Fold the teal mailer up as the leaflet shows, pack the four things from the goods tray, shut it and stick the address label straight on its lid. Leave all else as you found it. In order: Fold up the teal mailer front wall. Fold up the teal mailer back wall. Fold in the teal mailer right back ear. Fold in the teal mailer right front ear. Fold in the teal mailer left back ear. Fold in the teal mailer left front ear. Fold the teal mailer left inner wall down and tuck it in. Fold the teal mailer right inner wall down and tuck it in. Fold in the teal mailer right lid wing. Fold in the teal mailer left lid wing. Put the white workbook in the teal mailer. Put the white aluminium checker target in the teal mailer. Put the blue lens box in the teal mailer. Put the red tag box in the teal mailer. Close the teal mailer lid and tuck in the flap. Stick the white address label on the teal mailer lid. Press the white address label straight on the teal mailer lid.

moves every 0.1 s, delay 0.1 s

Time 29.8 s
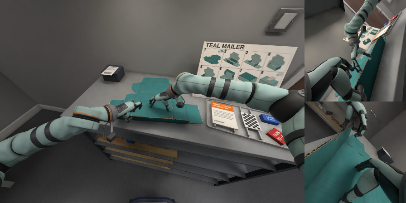C545 R509603339500600499405500530081t513490603i518589604m504589605e591549291 L480592320531590532437545437029t514489591i513432591m505463562e385580266 E500531

R504506504498485497500 Lt499500500
R504506504498486497500
R503506503498488497500m502491502
R503506502498490497500m502492502
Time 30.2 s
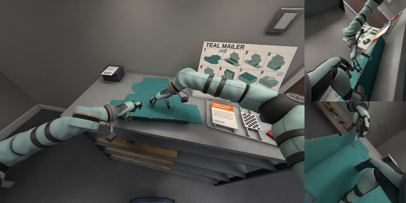C545 R509603341500600498401500510081t513490603i518589604m504588605e587553293 L480592320531590532437545437029t513489591i513432591m505463562e385580266 E500531

R503506500498493497500
hold
Rm502493502 Lt499499500
hold
Rm502494502
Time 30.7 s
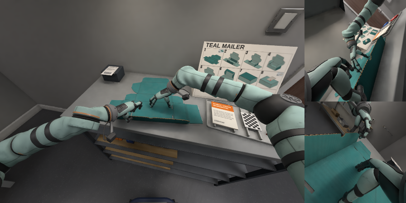C546 R510603342500600497400500503081t513490603i518589604m503588605e585554293 L480592320531590532437545437029t513489591i513432591m505463562e385580266 E500531

hold
L501499502
Rm503495502 L502499504499500501500
L503498507498501502500
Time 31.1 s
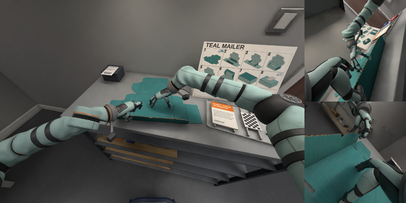C545 R510603342500600497400500503081t513490603i518589604m503588606e585554294 L480592321531590532437545437028t512489591i513432591m505463562e385580266 E500531

L504498511497501502500t501500500
L504499512497500503500
Rm503496501 L503500513497500504500
L502500513496500504500
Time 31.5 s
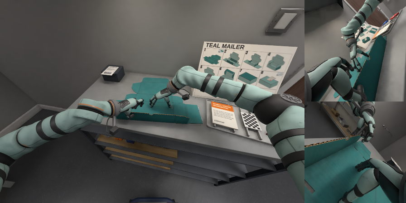C545 R510603342500600498400500503081t513490603i518589604m503588606e585554294 L482592325528592528435540435029t514489591i513432591m505463562e388577271 E500531

L502501512495500505500t499500500
L502502512495500505500t498499499
Rm503497502 L502503513495500505500
L501503512495500505500t497498499
